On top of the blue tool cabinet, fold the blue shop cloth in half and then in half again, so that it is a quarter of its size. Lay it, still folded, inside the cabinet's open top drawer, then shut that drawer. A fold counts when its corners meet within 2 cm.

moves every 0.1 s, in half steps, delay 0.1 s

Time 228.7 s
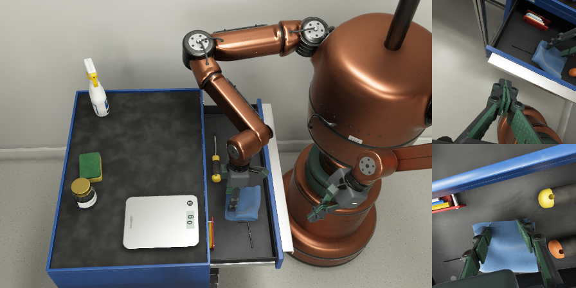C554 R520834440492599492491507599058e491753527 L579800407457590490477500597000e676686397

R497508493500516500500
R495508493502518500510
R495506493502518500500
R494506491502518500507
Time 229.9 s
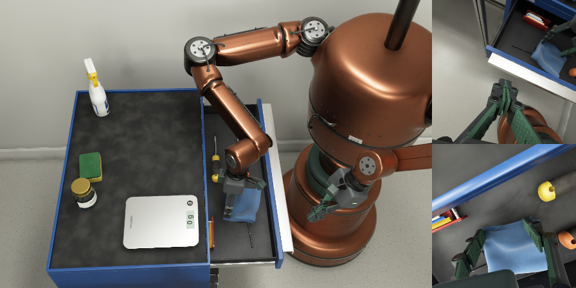C554 R518835437492600498512503599082e493754521 L579800407457590490477500597000e676686397

R500508498504502501500
R500510498
R500508498506500501500
hold
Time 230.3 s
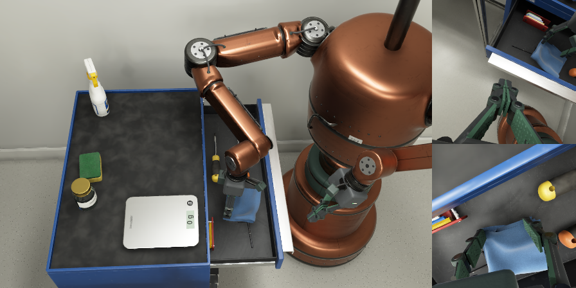C554 R518835437491600501513500599082e493754520 L579800407457590490477500597000e676686397

R500508500504500499500
R500504502
R502498502
R501488504
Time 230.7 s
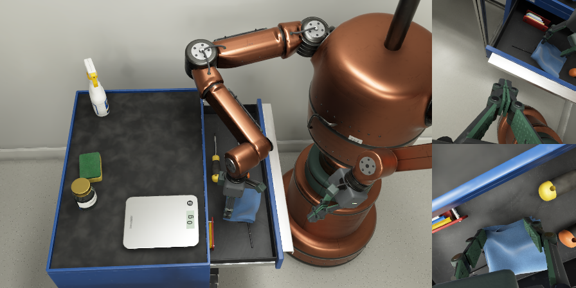C554 R518835436492600502513499599081e494754518 L579800407457590490477500597000e676686397

R499480504500500502507
R489472504499502506500
R477468503500504512511
R473470504499506514500
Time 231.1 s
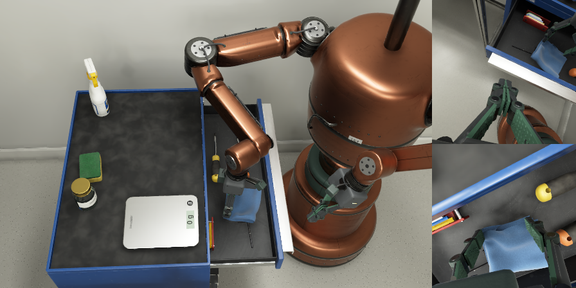C554 R517832437490599502513499599091e494753519 L578800407457590490477500597000e676686397

R474474505501506513500
R483484505500504508500
Re500486500
hold
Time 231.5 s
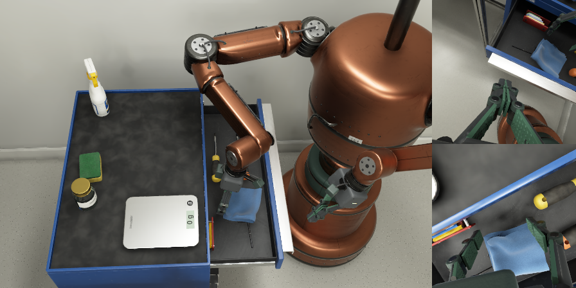C554 R513828438483599502516500599093e493750519 L578800407457590490477500597000e676686397

hold
hold
hold
R506506501498488502487
R512514502498478502486
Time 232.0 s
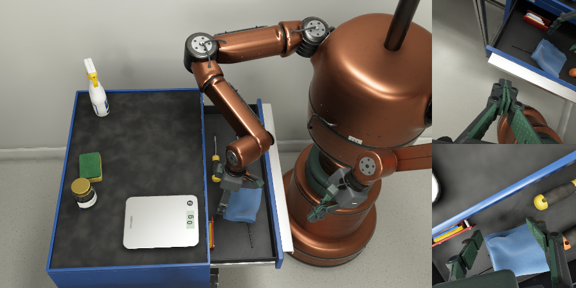C554 R513828438483599502516500599093e493748519 L578800407457590490477500597000e676686397

R514522503498476502500
R512526500500482500500
R506526499
R504526499502494500500
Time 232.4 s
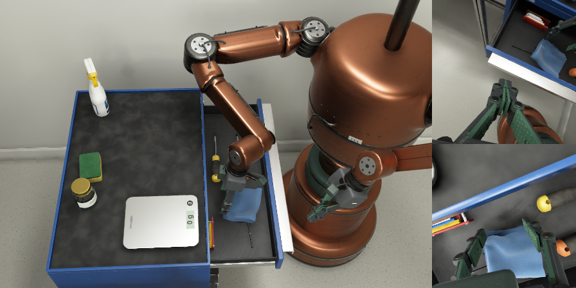C554 R515831438482598499504502600079e493750520 L578800407457590490477500597000e676686397

R502524500
R500520500
R500512500
hold
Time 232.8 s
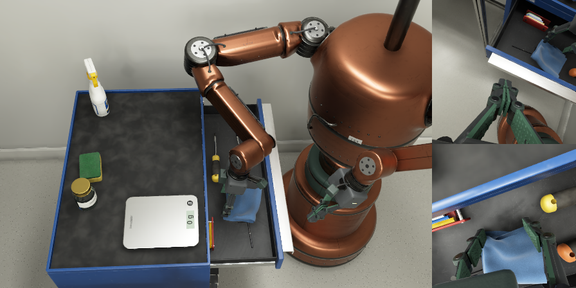C554 R515835438482598499502501600079e493753519 L578800407457590490477500597000e676686397

hold
hold
hold
R500508500504500499500
R500508500506500499504
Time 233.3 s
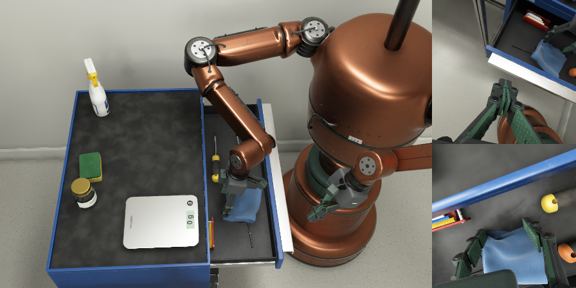C554 R515835438482598499502501600079e493753520 L579800407457590490477500597000e676686397

R502508502
R501508506504502501506
R502508509
R502506509
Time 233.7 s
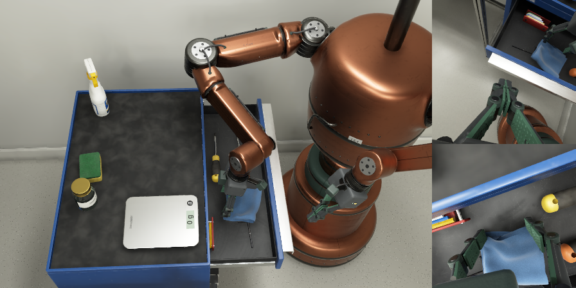C554 R515835438482598501502500600087e494753518 L579800407457590490477500597000e676686397

R502508511502502498500
hold
hold
R501508506504500501503
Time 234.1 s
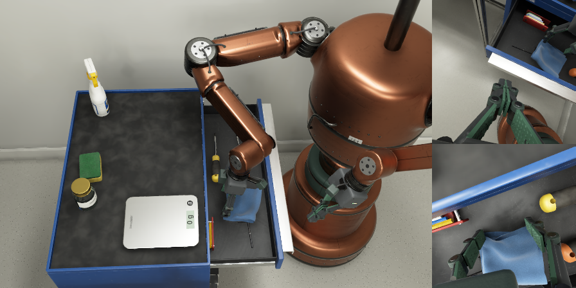C554 R515835438482598500503500600087e493753519 L579800407457590490477500597000e676686397

hold
hold
R501506504502500498497
hold
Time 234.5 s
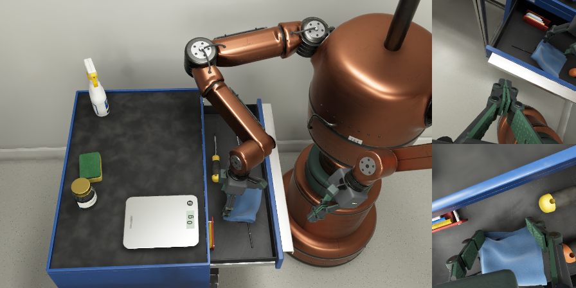C554 R515836439482598501503500600091e493753519 L579800407457590490477500597000e676686397

hold
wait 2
R501508504504500501500
hold
hold
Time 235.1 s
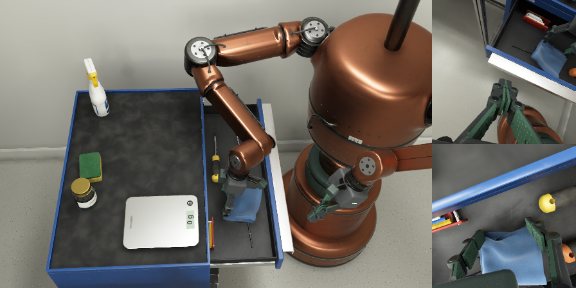C554 R515836439483598501503500600089e493753520 L579800407457590490477500597000e676686397

R502504502506500499500
R502502502508500500500
R500496502508500500500
R500492502
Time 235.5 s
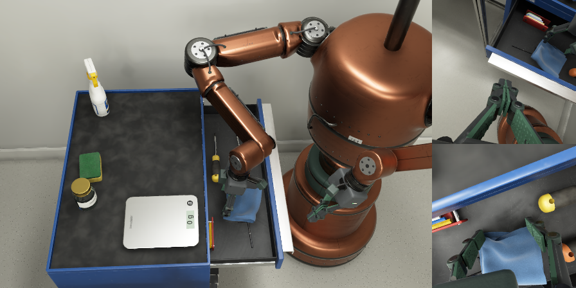C554 R515835439482598502503498600089e494753519 L579800407457590490477500597000e676686397

R500486502502500500500
R499478504496502499496
R492472507494508501500
R485470511496514501492
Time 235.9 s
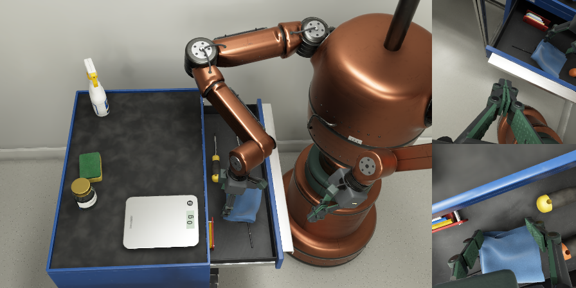C554 R515833439482598503503497600089e494752519 L578800407457590490477500597000e676686397

R481472514498516500500
R483476513498516500500
R488484508500512500500
R495492505500506500500
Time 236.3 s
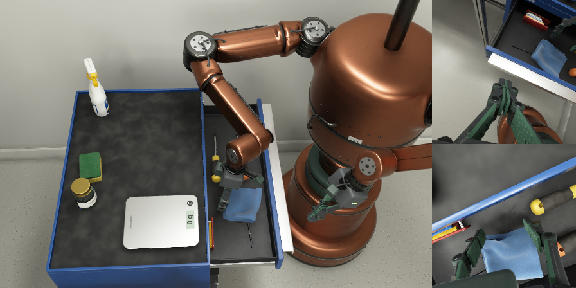C554 R512829441483598502512500599081e493749522 L578800407457590490477500597000e676686397

hold
hold
hold
R506502509500510502488
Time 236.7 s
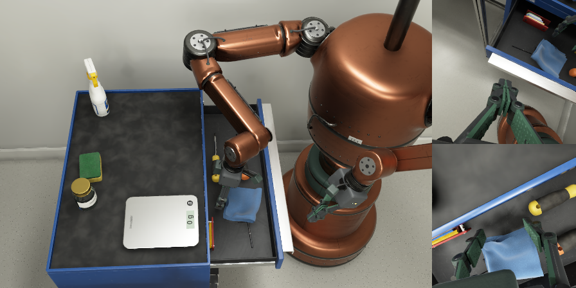C554 R512828441483598503514500599081e492749523 L578800407457590490477500597000e676686397

R512504519500520502475
R519506526502526502500e499496506
R519506528502528502470e499496504
R519506528502528502500e499496504
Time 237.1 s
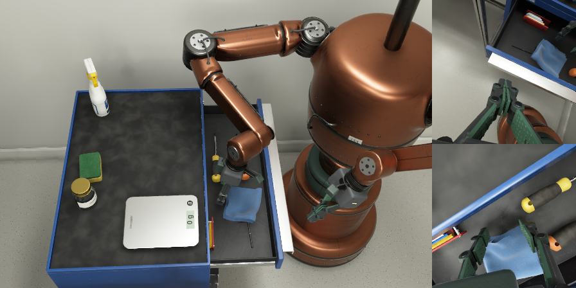C554 R514828445482598505525500597061e492749523 L578800407457590490477500597000e676686397

R519508528501528504476
R517512528502524502500
R515516526502520502489
R510520519500514502500
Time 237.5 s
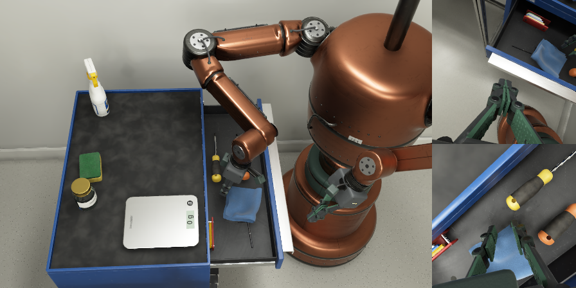C554 R517830449481598508540500592031e492749524 L578800407457590490477500597000e676686397

R508522512
R505522507
R504518503498500502500
hold
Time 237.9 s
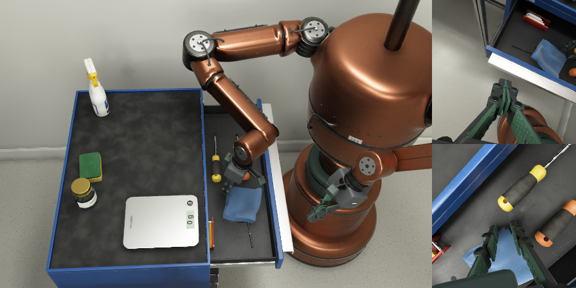C554 R518834451481598509544501590028e492751525 L578800407457590490477500597000e676686397

R502506500
hold
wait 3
R500504500500502498505
R498504500500506498500
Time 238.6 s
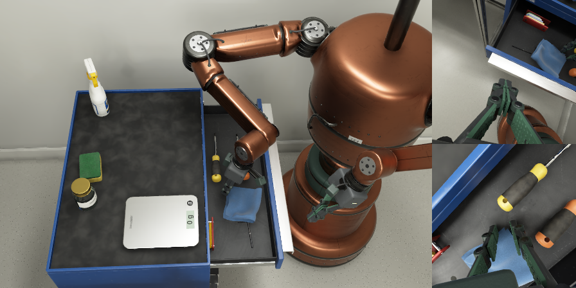C554 R518834451480598508544502590028e492752525 L578800407457590490477500597000e676686397

R496506497500508498510
R496506497
R497504495502500500507
R497506493502496500500
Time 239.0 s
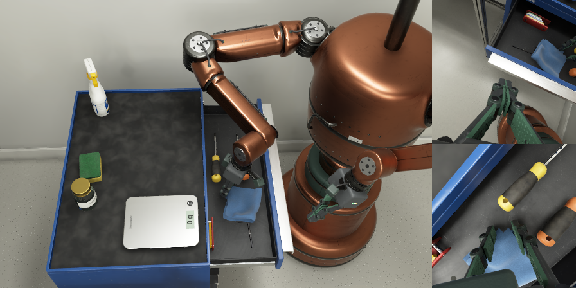C554 R517834451481598509547501588038e492752525 L579800407457590490477500597000e676686397

R497506493500492500507
R497504493500492500500
R497506493500492500500
R499506496500494500500
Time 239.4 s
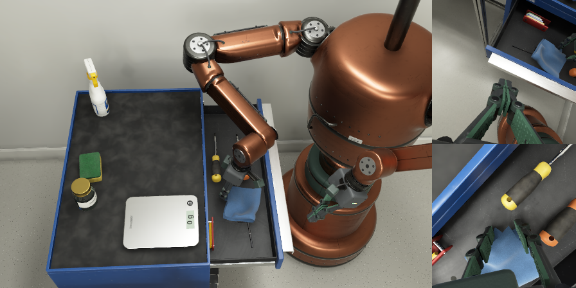C554 R517835450481598509544501590048e492752524 L579800407457590490477500597000e676686397

R498506498
hold
hold
hold
R500506502500504500496
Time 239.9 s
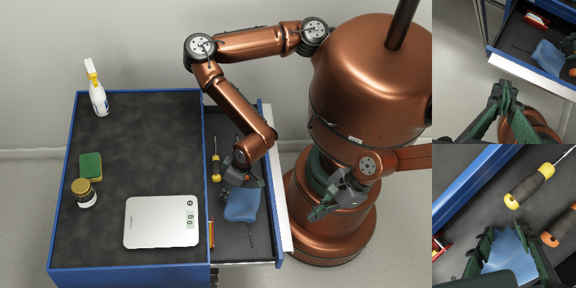C554 R517835449481598508542501591048e492752523 L579800407457590490477500597000e676686397

R501506506500506500490
R500504508500510500500
R502504511500510500490
R502504511500512500500
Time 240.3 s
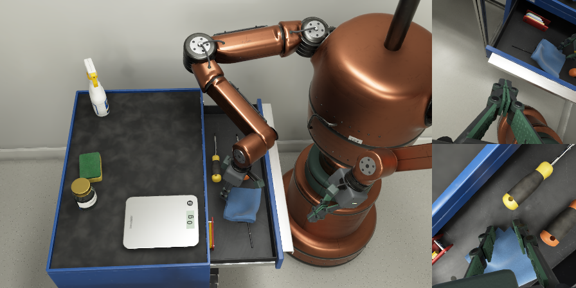C554 R517834449481598509545501590039e492752523 L579800407457590490477500597000e676686397

R502504511500512500494
R502504511500514500500
R502504509500512500500
R503504507500510500500
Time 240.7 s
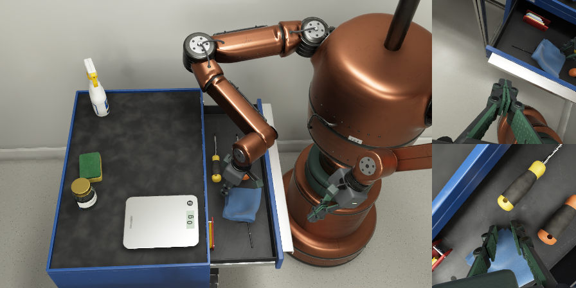C554 R517835451482598510551501586029e492752524 L579800407457590490477500597000e676686397

R501504506498504502500
R501502506488502510500
R502500509476500517500
R505500507478500516500
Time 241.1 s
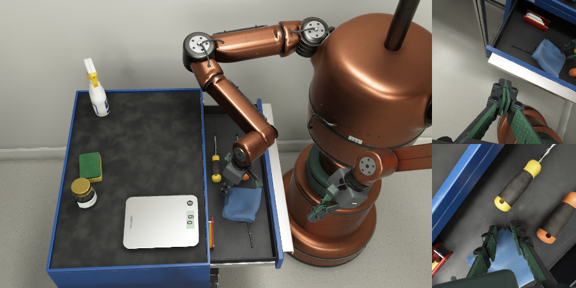C554 R518834451480598508554504584029e492753525 L579800407457590490477500597000e676686397

R503502505486500509500
hold
hold
R500504502
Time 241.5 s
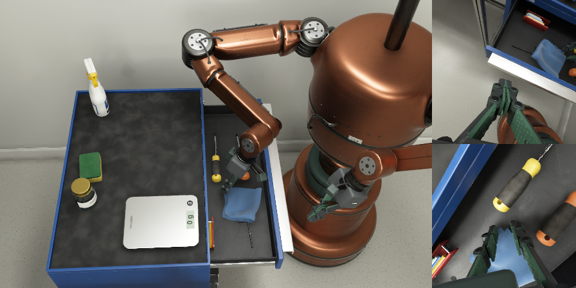C554 R518834452474596498554516583029e491753529 L578800407457590490477500597000e676686397

hold
hold
R501502504491488506496e498498520
R505500507483476511490
R506502509481468510500
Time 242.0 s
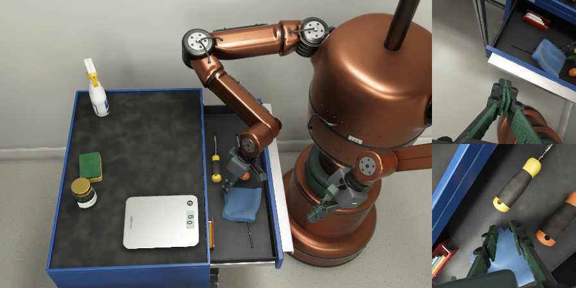C554 R518834452473596497552517583029e491753530 L579800407457590490477500597000e676686397

R507504508487468505500
R500504502509478496500
R498506498531488486500
R497506493536496485500
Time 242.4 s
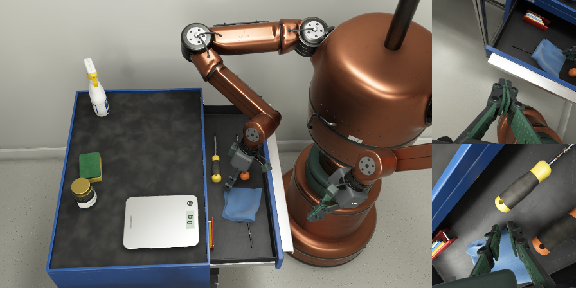C554 R519834454472595485537525590018e490753537 L578800407457590490477500597000e676686397

R499504494527500489503
R500504498516510493500
R498504500507520497509e505496475
R496502497504524499500
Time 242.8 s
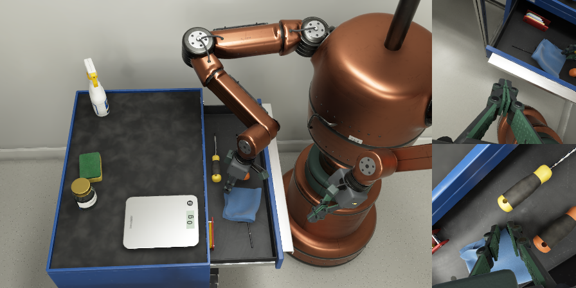C554 R519835452478598502537507593021e491751529 L578800407457590490477500597000e676686397

R497502495504520499510
R495504493505514497500
R493504492502510498510
R493504492502506498500
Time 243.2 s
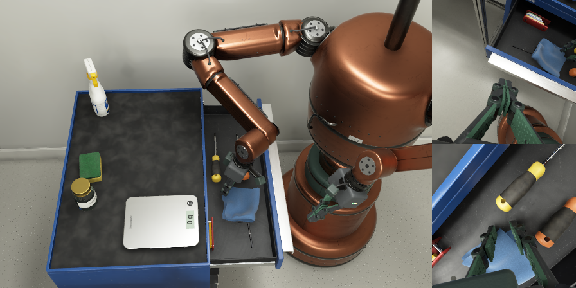C554 R518835452480598507548504588034e492750525 L579800407457590490477500597000e676686397

R495504493
hold
hold
hold
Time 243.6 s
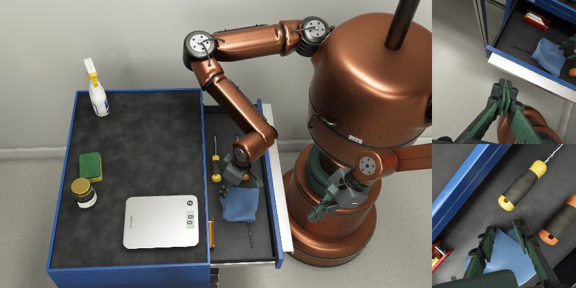C554 R517834450481598508550502586042e492751524 L579800407457590490477500597000e676686397

hold
hold
R498504498500502500506
R495506495500504500515
R493506492
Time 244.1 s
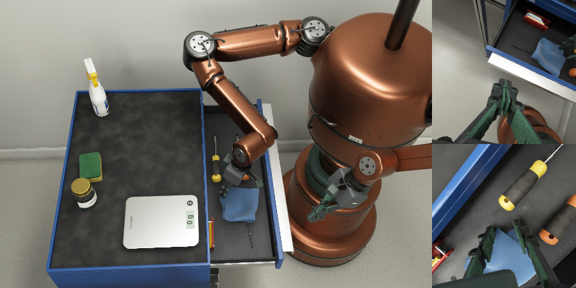C554 R517834450481598509550502586043e492751524 L579800407457590490477500597000e676686397

R493506492502502498516
R493506492
R494506491502500500511
R494506491500498500500
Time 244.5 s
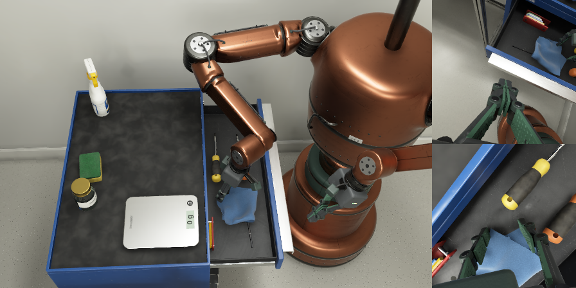C554 R516835449482598510552501586064e493751522 L579800407457590490477500597000e676686397

R494506491500498500506
R495506493500498500500
R497506495500498500500
hold
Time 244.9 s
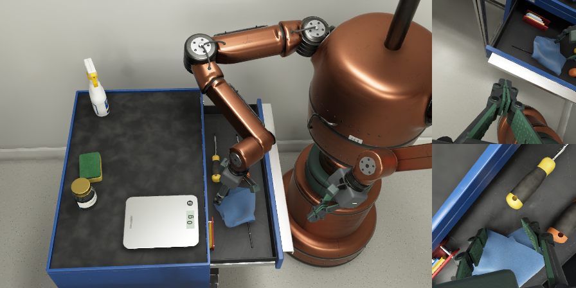C554 R515835447482598510551501586075e493751521 L579800407457590490477500597000e676686397

hold
hold
hold
hold
R498506498500498500503
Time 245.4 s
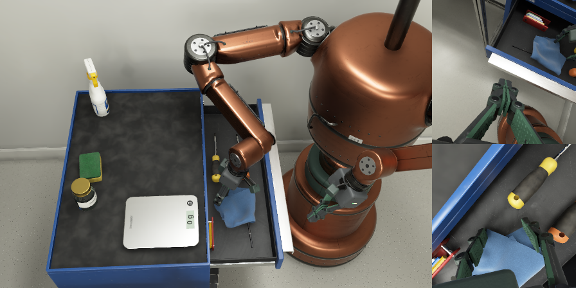C554 R515835447482598510550501586075e493751521 L579800407457590490477500597000e676686397

R499506496500496500509
R499508494500492500500
R499506494500490500508
R499508494500490500500
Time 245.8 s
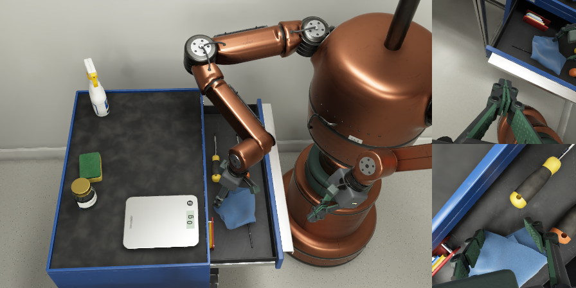C554 R515835446481598509548501588086e493752521 L579800407457590490477500597000e676686397

R498508491500490500507
R498508491500490500500
R498506491500492500500
R499506494500494502500
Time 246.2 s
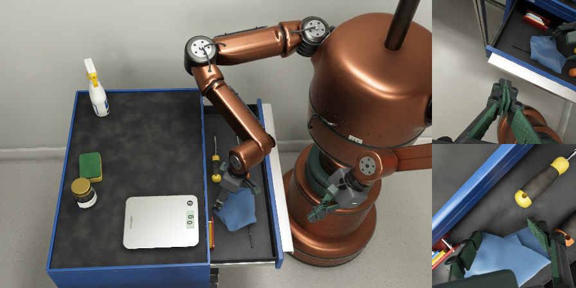C554 R514836444481598508542501591096e493752520 L579800407457590490477500597000e676686397

R499506496500496502500
hold
hold
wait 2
R500504500505500497500
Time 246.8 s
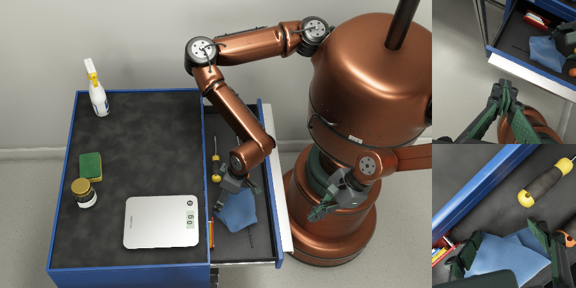C554 R514836443480598508540501592096e494752519 L579800407457590490477500597000e676686397

R500500500509500496497
R500494498516500493496
R501490496518502492500
R500490492519506490492
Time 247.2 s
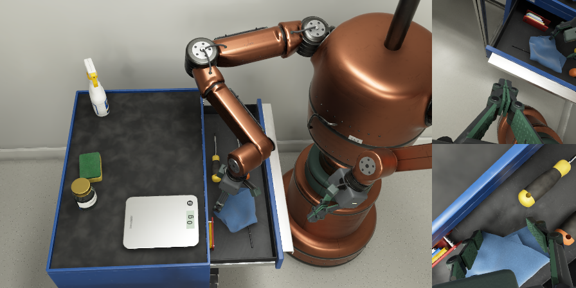C554 R514835443483598513540495591093e494752517 L579800407457590490477500597000e676686397

R499492487516512493482
R499494485511516494500
R501496486509520498485
R500500488502520498500
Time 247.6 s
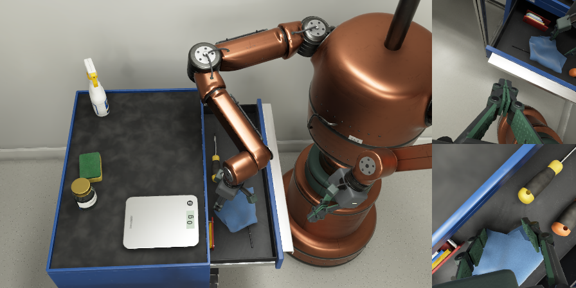C554 R514833441488597521546486588073e496751511 L579800407457590490477500597000e676686397

R502502490498520502495
R501506494491514506500
R502508498485508511500e492496519
R502510500483504511500e491496523
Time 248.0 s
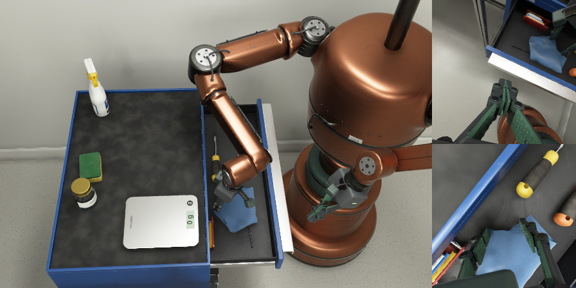C554 R514834439488597520555489583065e497752510 L578800407457590490477500597000e676686397

R502510502486502509500
R502508502491500506500
hold
hold
